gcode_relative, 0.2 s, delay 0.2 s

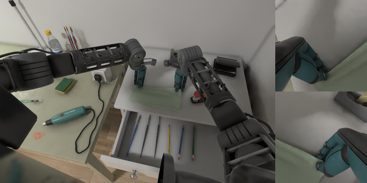R 571 -204 883, -42 0 -91, 91 1 -42, 0, tips 16 43 122, 21 56 125, 4 55 124, -12 53 122. L 566 -24 883, -43 0 -90, -91 0 43, 0, tips 14 -38 125, 21 -51 126, 3 -49 126, -13 -49 122. Base. Camera 70 -158 1523, 57 17 -80, 22 -97 -5

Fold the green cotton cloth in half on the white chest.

T1 G91 G1 X0.0 Y0.0 Z0.0 A0.0 B0.0 C0.0 S33.6
T1 M100 (thumb) -0.2 -1.2 1.1
T1 M100 (index) -0.5 1.1 0.6
T1 M100 (ring) 0.4 1.4 -0.7
T2 G91 G1 X0.0 Y0.0 Z0.0 A0.0 B0.0 C0.0 S34.7
T2 M100 (thumb) -0.1 2.3 0.0
T2 M100 (index) 0.3 -2.5 0.0
T2 M100 (middle) -0.8 -3.0 -1.4
T2 M100 (ring) 1.8 2.7 -0.5
